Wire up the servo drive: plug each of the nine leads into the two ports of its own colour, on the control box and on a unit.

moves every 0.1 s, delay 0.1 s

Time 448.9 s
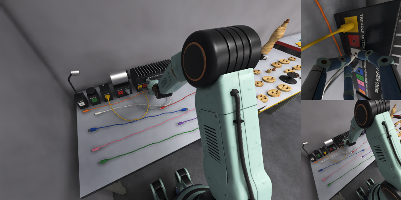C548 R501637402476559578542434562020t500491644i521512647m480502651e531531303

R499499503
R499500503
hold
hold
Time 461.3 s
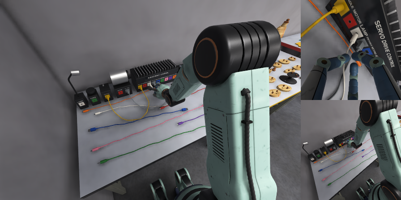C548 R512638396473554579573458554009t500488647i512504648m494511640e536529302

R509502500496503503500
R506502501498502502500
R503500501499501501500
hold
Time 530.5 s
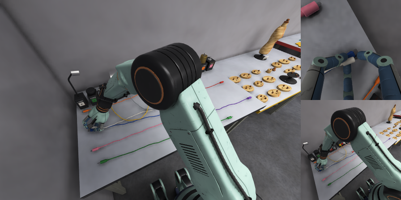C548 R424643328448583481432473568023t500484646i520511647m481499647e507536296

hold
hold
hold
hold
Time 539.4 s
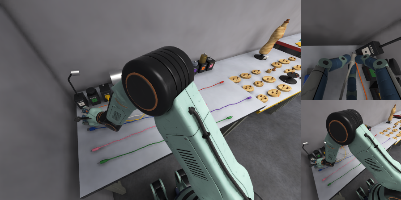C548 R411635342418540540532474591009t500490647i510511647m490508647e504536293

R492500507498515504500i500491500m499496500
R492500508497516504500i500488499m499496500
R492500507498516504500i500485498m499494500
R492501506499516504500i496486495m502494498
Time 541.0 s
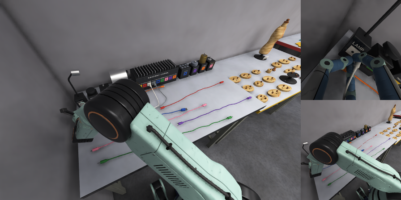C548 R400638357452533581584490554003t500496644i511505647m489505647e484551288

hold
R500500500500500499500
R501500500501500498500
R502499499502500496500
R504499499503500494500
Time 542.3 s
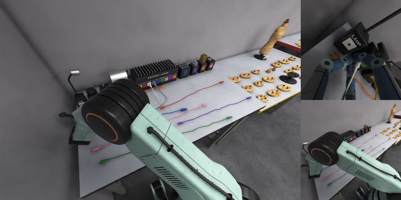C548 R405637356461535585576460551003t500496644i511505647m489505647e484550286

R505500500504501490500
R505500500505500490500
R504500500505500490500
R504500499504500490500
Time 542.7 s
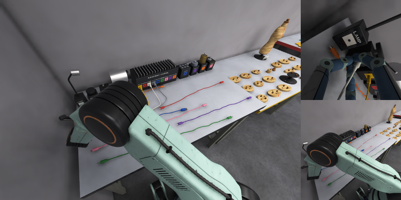C548 R407637356466534588569446548003t500496644i511505647m489505647e483550285

R504500499504500491500
R504500500504500491500
R504501500504500490500
R503501499505500490500
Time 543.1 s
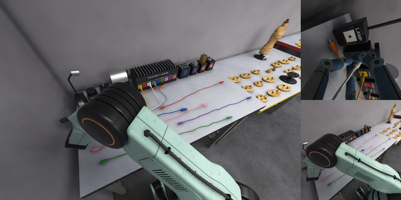C548 R409637356471533590561434544003t500496644i511505647m489505647e482551285

R502500499505501491500
R502500499504501491500
R502500499503500492500
R503500500503500494500
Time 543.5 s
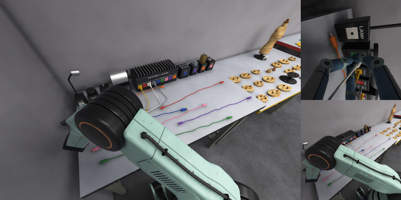C548 R411637356476531592550423539003t500496644i511505647m489505647e481553284

R502500500502500496500
R501500500501500498500
R500500500501500499500
hold
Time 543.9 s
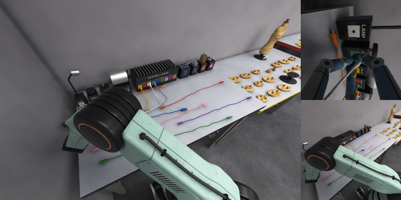C548 R411637356478529593545418536003t500496644i511505647m489505647e480553284

R500500500
hold
hold
Rt500492503i507505500m498502500
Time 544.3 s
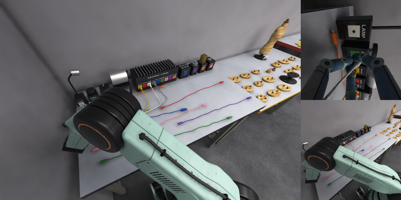C548 R412637356478529593545418536003t500496644i511505647m489505647e480553284

hold
hold
hold
Rt500499500
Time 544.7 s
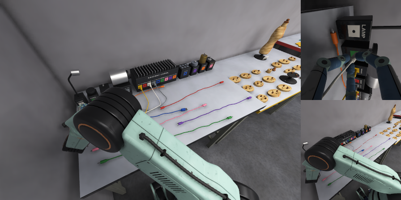C548 R411637356478529593545418536015t500489647i517510647m487507647e480553284

hold
hold
hold
hold
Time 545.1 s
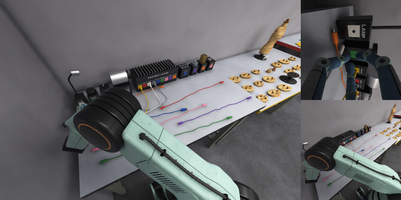C548 R411637356478529593545418536016t500488647i518510647m487507647e480553284

hold
hold
hold
hold
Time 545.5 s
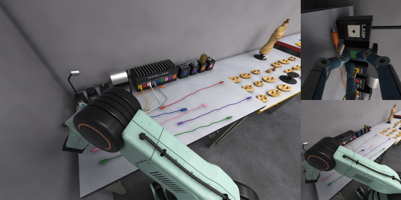C548 R411637356478529593545418536016t500488647i518510647m487507647e480553284

Rt500504500i502501500m506497500
hold
hold
hold
hold
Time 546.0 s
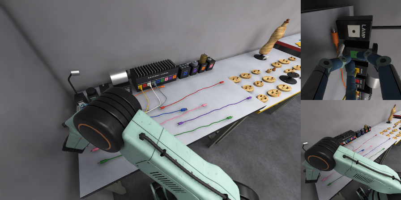C548 R411637356478529593545418536011t500492647i520511647m492505647e480553284

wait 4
R500500500499500500500
R501500499497499501500
R502500499494498503500
R503500499492498504500
R504500499490498504500
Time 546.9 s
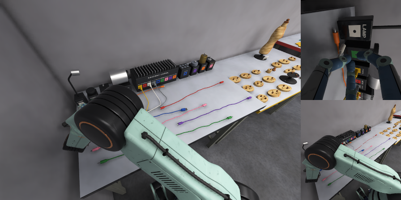C548 R412638355476533591546421540011t500492647i520511647m492505647e482551284

R504500498488497505500
R504499498486497505500
R504500498486497505500
R504501498487497506500
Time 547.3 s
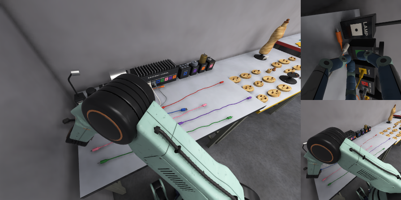C548 R413638354470546584549432555011t500492647i520511647m492505647e488545285

R503503497487496506500
R504505496487496505500
R504506496487497505500
R504506497489498504500
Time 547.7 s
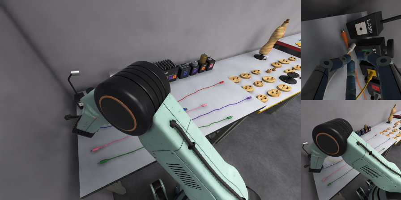C548 R415640353461558571551449569011t500492647i520511647m492505647e494539286

R503504498492498503500
R502503499494498502500
R502502500496499501500
hold
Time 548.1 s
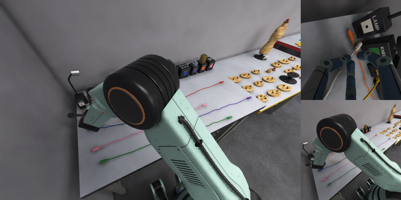C548 R416642351457565562551461577011t500492647i520511647m492505647e497538288

R500500500
hold
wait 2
R501500500500499501500
R502501501500498501500
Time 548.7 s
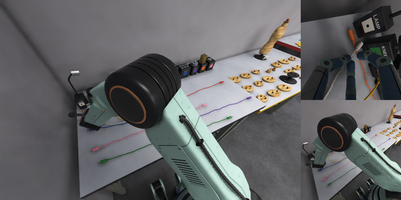C548 R416642351456566561551462577011t500492647i520511647m492505647e498537288

R503502502500497500500
R503504502
R502505501
R500506500
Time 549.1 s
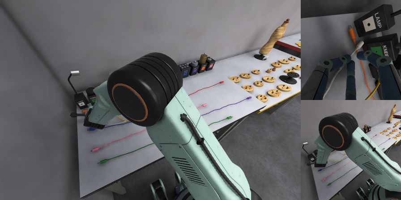C548 R417643352454566560549463579011t500492647i520511647m492505647e499537289

R499506500
R499505500
R500504499
hold
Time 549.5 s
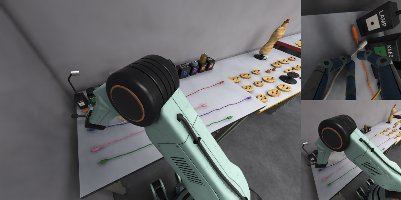C548 R417646352454566560549462579011t500492647i520511647m492505647e497539290

R500502499
hold
hold
hold
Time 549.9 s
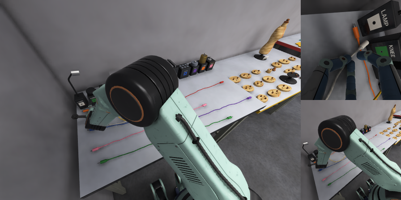C548 R417646352454566560549462579011t500492647i520511647m492505647e497539290

hold
R501500499500499500500
R503500497
R505499496500498500500
R506499494
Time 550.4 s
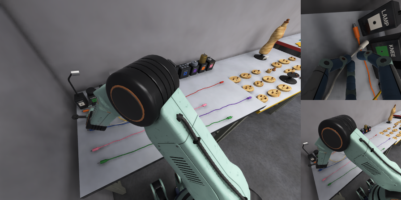C548 R418646351453566559548463579011t500492647i520511647m492505647e498539290

R506500493500498500500
R506500493501497500500
R507500493500497500500
R507500494500498500500
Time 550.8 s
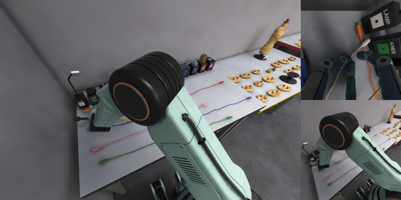C548 R420646348451565558545462581011t500492647i520511647m492505647e499537289

R507500494500498500500
R506500494500498500500
R506499495500498500500
R505498496500498500500
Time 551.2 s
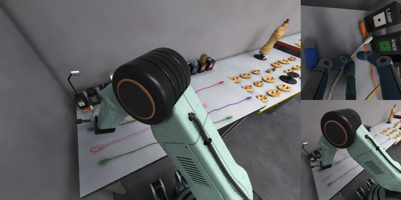C548 R423646345449565556542462582011t500492647i520511647m492505647e501535288

R504497496500498500500
R502495498
R501492500
R499493501
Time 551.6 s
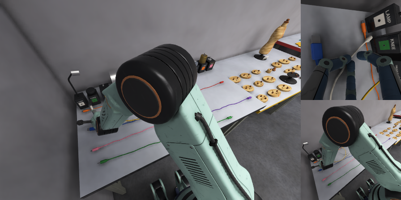C548 R425644344448565555540462583011t500492647i520511647m492505647e503533288

R498495502
hold
R500499501
R500499501
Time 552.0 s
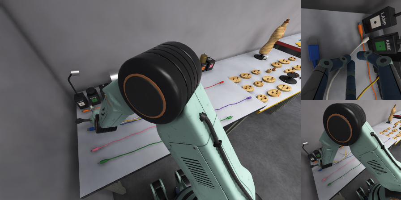C548 R424642344448565555540462583011t500492647i520511647m492505647e504532287

hold
hold
Rt500491500m493504500
hold
hold
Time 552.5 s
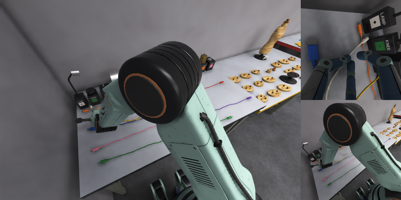C548 R424642344448565555540462583013t500490647i520511647m492505647e505532287

Rm497502500
hold
hold
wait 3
R499500501
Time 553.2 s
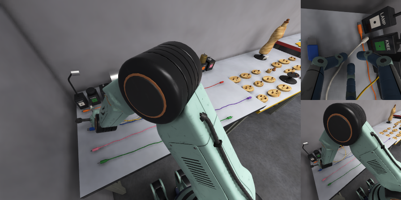C548 R424642344448565555540462583022t500483647i520511647m485509647e504532287

R497500503
R494499505500501500500
R492499508500502500500
R490499510500503500500
